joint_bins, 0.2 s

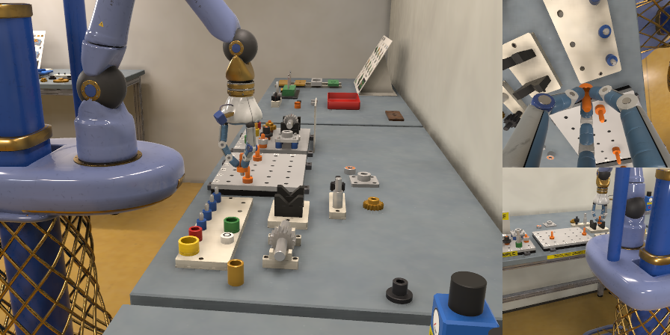R joints 5 11 0 130 0 39 -135, 391 -31 97, 0 0 -100, -64 77 0, 10, tips 0 -11 147, 11 7 148, -13 8 148. Torso joints 529. Base. Camera 578 -1182 446, -14 94 -30, 99 14 -1

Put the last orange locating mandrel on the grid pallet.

115 128 134 129 126 128 149 0 128 128 128 128 128 128 128 128 128 128 128 128 128
